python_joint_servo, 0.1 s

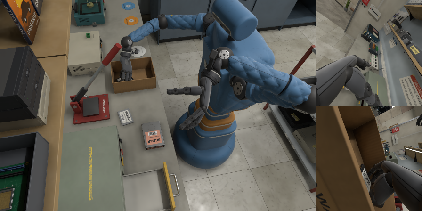R joints 81 37 -76 78 109 -50 -87, 647 -125 40, 50 19 -85, -24 97 7, 58, tips 16 8 123, 27 88 125, 6 75 124, -15 76 121. L joints 18 132 27 118 -97 84 -2, 474 429 479, 95 5 -30, 17 -91 38, 96, tips 17 13 122, 29 -106 124, 6 -107 125, -18 -107 121. Torso joints 297. Camera 609 775 1032, -12 -55 -83, -98 19 1
right.servo_j([1.419, 0.650, -1.321, 1.355, 1.902, -0.874, -1.523])
right.gripper.move(0.058)
right.move_thumb(0.016, 0.008, 0.123)
right.move_index(0.027, 0.088, 0.125)
right.move_middle(0.006, 0.075, 0.124)
right.move_ring(-0.015, 0.076, 0.121)
left.servo_j([0.311, 2.296, 0.463, 2.062, -1.694, 1.473, -0.043])
left.gripper.move(0.096)
left.move_thumb(0.017, 0.013, 0.122)
left.move_index(0.029, -0.106, 0.124)
left.move_middle(0.006, -0.107, 0.125)
left.move_ring(-0.018, -0.107, 0.121)
torso.move(0.297)

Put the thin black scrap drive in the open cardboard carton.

right.servo_j([1.404, 0.648, -1.340, 1.342, 1.914, -0.849, -1.551])
right.gripper.move(0.043)
right.move_thumb(0.018, 0.020, 0.123)
right.move_index(0.026, 0.076, 0.124)
right.move_middle(0.006, 0.076, 0.123)
left.servo_j([0.310, 2.295, 0.463, 2.063, -1.694, 1.473, -0.042])
